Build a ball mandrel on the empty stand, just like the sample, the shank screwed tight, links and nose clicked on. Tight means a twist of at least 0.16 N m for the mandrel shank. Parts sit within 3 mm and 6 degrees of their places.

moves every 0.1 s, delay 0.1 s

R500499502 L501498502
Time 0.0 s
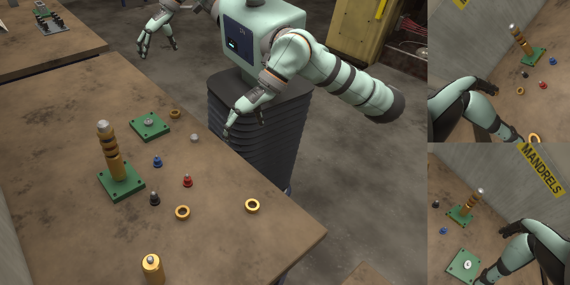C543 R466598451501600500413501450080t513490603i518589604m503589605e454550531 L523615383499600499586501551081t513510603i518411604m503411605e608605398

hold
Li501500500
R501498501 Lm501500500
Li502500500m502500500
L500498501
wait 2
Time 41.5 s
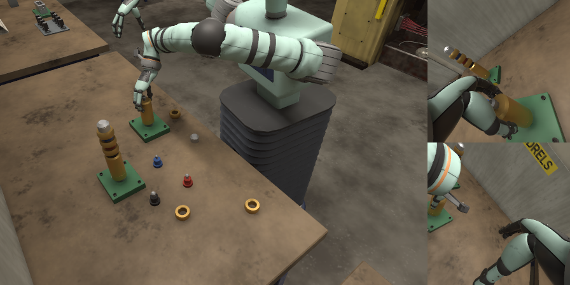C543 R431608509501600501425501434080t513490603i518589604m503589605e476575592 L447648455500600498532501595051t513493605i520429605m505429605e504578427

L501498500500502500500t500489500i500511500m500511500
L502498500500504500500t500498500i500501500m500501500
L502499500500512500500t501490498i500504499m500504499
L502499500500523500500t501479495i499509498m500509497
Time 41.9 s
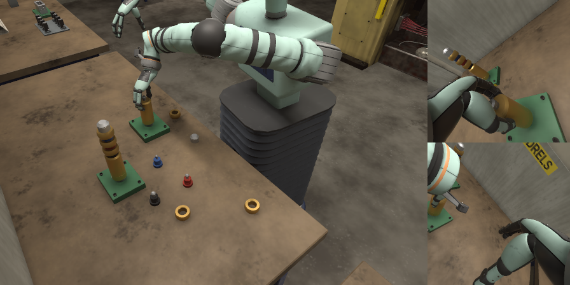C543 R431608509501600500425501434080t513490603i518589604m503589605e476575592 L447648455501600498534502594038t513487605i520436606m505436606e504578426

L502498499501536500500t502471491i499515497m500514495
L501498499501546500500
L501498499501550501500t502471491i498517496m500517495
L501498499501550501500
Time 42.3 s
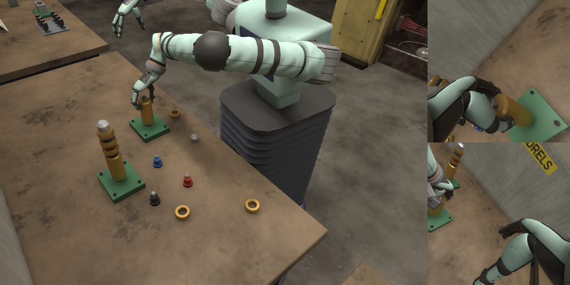C543 R431608509501600500425501434080t513490603i518589604m503589605e476575592 L447648455500600498576501564035t513484604i520436605m505436605e507581411

L501498500500550500500
L501498500500551500500t502471491i498515497
L502499500501551500500t502473492i498514497m500514496
L502498500501551500500t502474492i499513497
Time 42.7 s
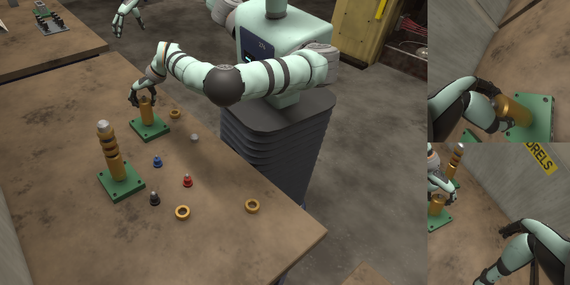C543 R431608509501600500425501434080t513490603i518589604m503589605e476575593 L448648455499600499600501493035t513484605i520437605m505437605e513592393

L501498499501551500500t502476493m500513496
L501498499501550500500t502477494i499512498
L502498500501551500500m500512497
L502498500501550500500t501478494i498511498
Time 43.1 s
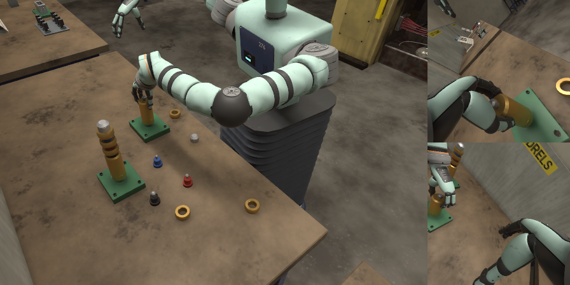C543 R431608509501600500425501434080t513490603i518589604m503589605e476575593 L448648455499600500566501425035t514484605i521437605m505437605e516602388

L502498500501545500500
L502498500500537500500t501479495
L502498501500522501500
hold
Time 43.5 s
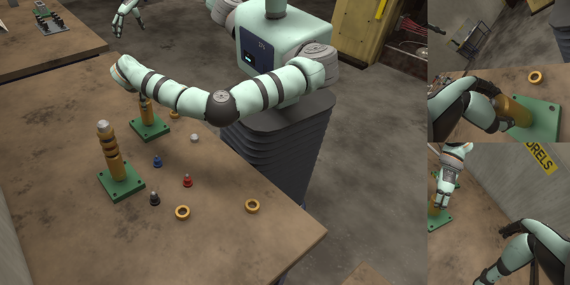C543 R431608509501600501425501434080t513490603i518589604m503589605e476575593 L448648455500600502505502400035t513484604i520436605m505436605e510609398

hold
hold
Lt500483497i499508499m500508498
L501498499499499500500t500494499i500503499m500503499
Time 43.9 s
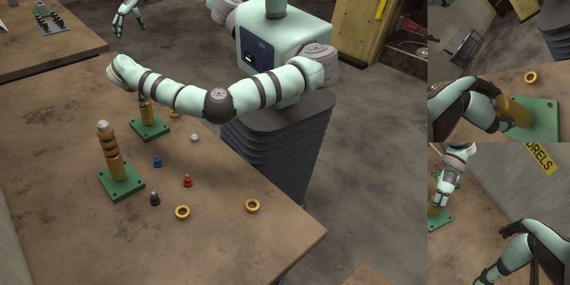C543 R431608509501600501425501434080t513490603i518589604m503589605e476575593 L448648455499600502499502400036t513485605i520437605m505437605e510609400

L501498499500498500500t500501500i500499500m500499500
L502498500500496500500t500501500i500499500m500499500
L502498499500488500500t500502500i500498500m500498500
L501498499500477500500t500502500i500497500m500498500
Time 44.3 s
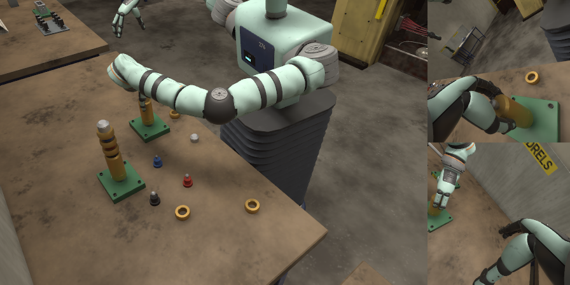C543 R431608509501600500425501434080t513490603i518589604m503589605e476575593 L448648455499600501505501400040t513488605i521436605m505435605e510609399

L501499499500464500500t500505500i499494500m500494500
L502499499500454500500t500505500i499494500m500494500
L503498500500450500500i499496500m500496500
L503498500500450501500t500501500i500499500
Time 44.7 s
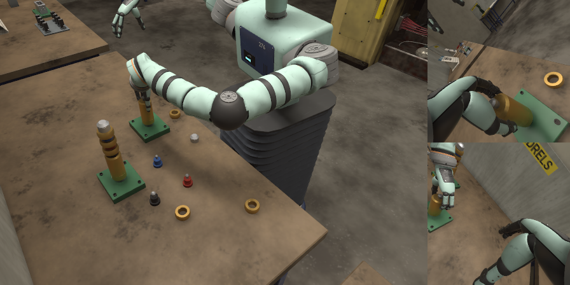C543 R431608509501600500425501434080t513490603i518589604m503589605e476575593 L448649455499600500551500414048t513491605i520430605m505431606e515605390

L502498500500450501500
L501498501501449501500
L501498501501449500500
L501498500500449500500
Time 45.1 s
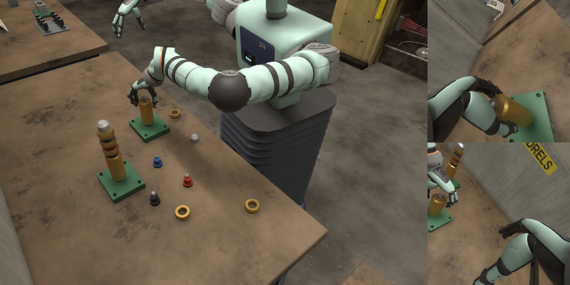C543 R431608509501600500425501434080t513490603i518589604m503589605e476575593 L448649455499600500597501474051t513492605i520429605m505429606e515592390

L501498500499449500500
L501498500499449500500
L501498500499449500500
L502497499498450500500
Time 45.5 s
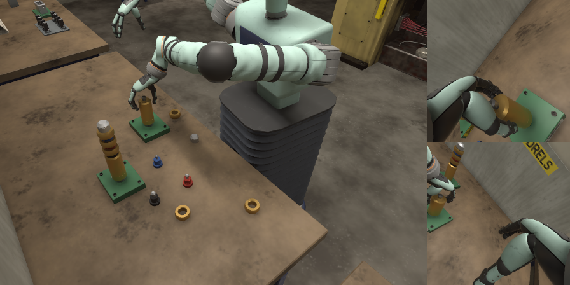C543 R431608509501600501425501434080t513490603i518589604m503589605e476575592 L447649455500600500582500557050t513492605i520429605m505429606e508582406

L502497500498455500500
L502498500499463500500
L502498500500478500500
hold
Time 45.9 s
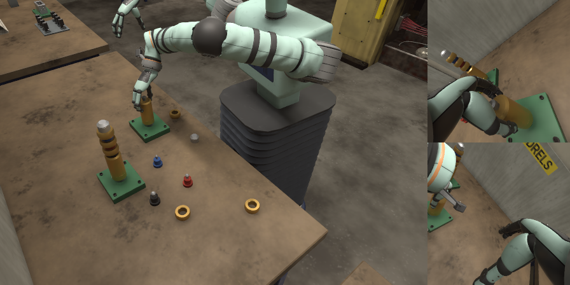C543 R431608509501600500425501434080t513490603i518589604m503589605e476575592 L447648455500600499534501594050t513492605i520429605m505429606e505577425

L502498500500499499500
hold
hold
L502499500t500498500i500503500m500503500
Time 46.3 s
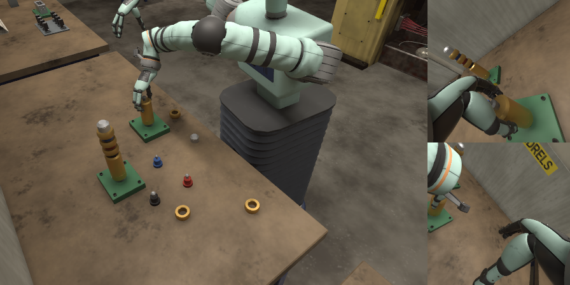C543 R431608509501600501425501434080t513490603i518589604m503589605e476575592 L447648455500600499532501595050t513492605i520429605m505429606e504577427

Lt500492500i500508500m500509500
L502499499500502500500t500489500i500512500m500512500
L502498499500504500500t500489500i500511500m500511500
L501498500500513500500t500499500i500501500m500501500
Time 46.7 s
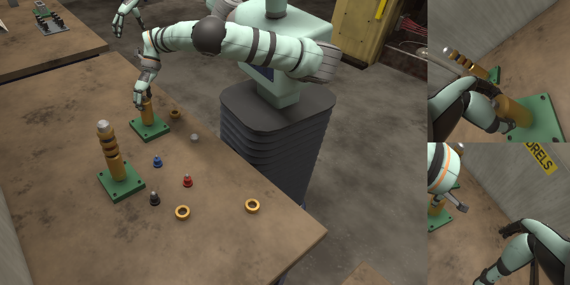C543 R431608509501600500425501434080t513490603i518589604m503589605e476575592 L447648455500600499534501594038t513487605i520436606m505436606e505577427

L502499500500523500500t500488498i499504499m500505498
L502499500500535500500t501476493i498510497m500510495
L501499500500546500500t502469490i498515496m500515494
L501499499501550500500
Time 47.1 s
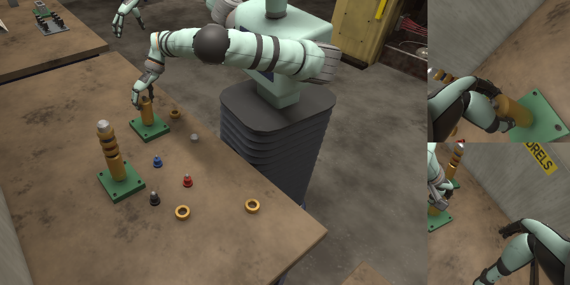C543 R431608509501600500425501434080t513490603i518589604m503589605e476575592 L447648455500600498570501572036t513485605i520437605m505437605e506578417

L502498499501550500500t503469490i498517496m500517494
L502498499501550500500
L502498500501551500500t502469490
L502498500501551500500
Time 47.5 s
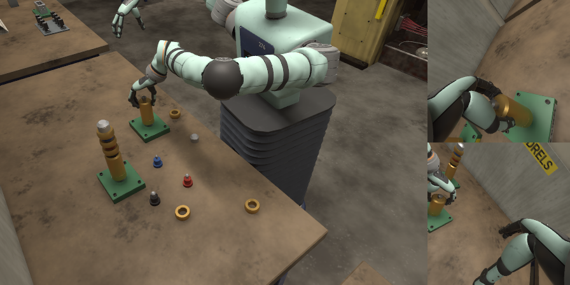C543 R431608509501600500425501434080t513490603i518589604m503589605e476575592 L447648455500600499600500503035t514485605i520437605m505437605e512588397

L502498500501551500500
L502498499501550500500
L501498499501550500500
L501498500501551500500
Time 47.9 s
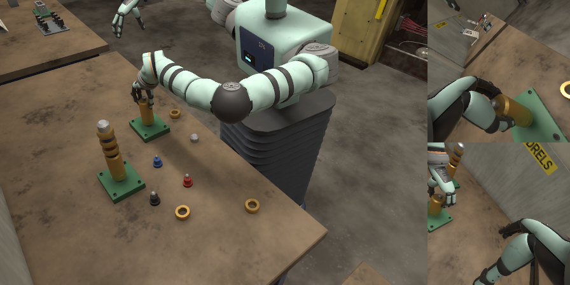C543 R431608509501600500425501434080t513490603i518589604m503589605e476575593 L448648455499600499574500432035t514484605i520437605m505437605e517598388

L502498500501550500500
L502498500501546500500t498469490i499518496m500516495
L503498500501538500500t495470490
L504498501500523500500
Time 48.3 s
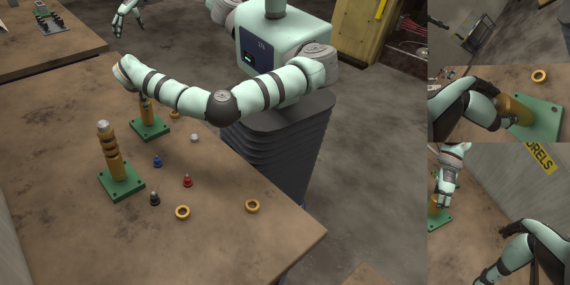C543 R431608509501600501425501434080t513490603i518589604m503589605e476575593 L447648455499600501512502401034t522484605i519436605m504439605e512608395

L502498499500489500500t488470489
hold
Lt488469489i498516496
hold
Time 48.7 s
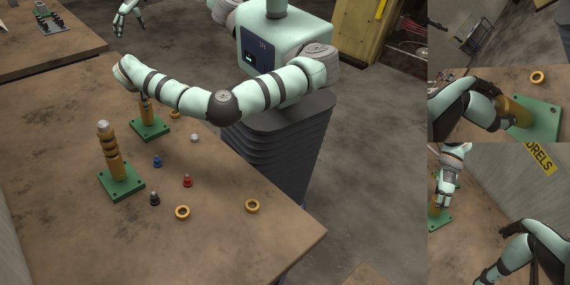C543 R432607509501600500425501434080t513490603i518589604m503589605e476575592 L448648455499600502516502401034t518484605i521438606m504438606e512608396

hold
L500499500500500500500
Lt490470489
hold
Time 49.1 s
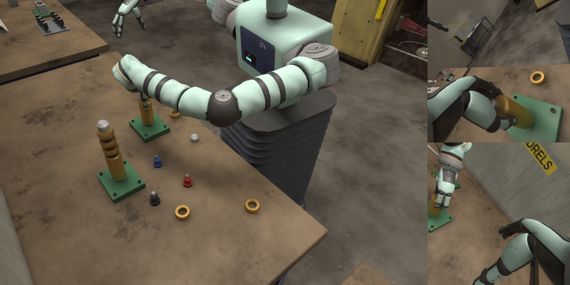C543 R431608509501600500425501434080t513490603i518589604m503589605e476575592 L448648455499600502517502401034t518484605i521438606m504438605e512608396

hold
L500498499t495479495i499510498m501511497
L499498499499500501500t498495500i500502500m500503500
Lt500501500i500499500m500499500
L500498498t499501500i500498500m500498500
L501498498500499500500t498501500i499498500m500498500
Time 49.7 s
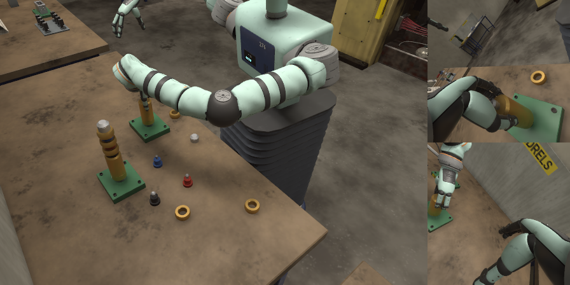C543 R431608509501600500425501434080t513490603i518589604m503589605e476575592 L448648455499600501517502401037t519486605i521437606m504437606e512608396

L501498499500497500500t498502500i499498500m500498500
L501498499500489500500t498506500i499494500m500494500
L502497500500477500500t496508499i499492499m501492499
L502498500500463500500t496505499i500495499m501495499
